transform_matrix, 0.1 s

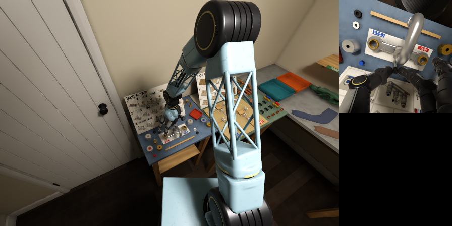R 585 190 102, 0 -2 -100, -68 73 -2, 10, tips 0 -18 175, 30 95 176, 0 15 178, -30 95 177. Base. Camera 17 205 906, 64 1 -77, 1 -100 0
matrix: -0.730 -0.683 0.003 0.585 -0.683 0.730 -0.019 0.190 0.011 -0.016 -1.000 0.102; gripper: 0.010; thumb: 0.000 -0.018 0.175; index: 0.030 0.095 0.176; middle: 0.000 0.015 0.178; ring: -0.030 0.095 0.177
base: 0.000 0.000 0.000

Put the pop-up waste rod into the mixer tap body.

gripper: 0.011; index: 0.030 0.095 0.177; ring: -0.030 0.094 0.177
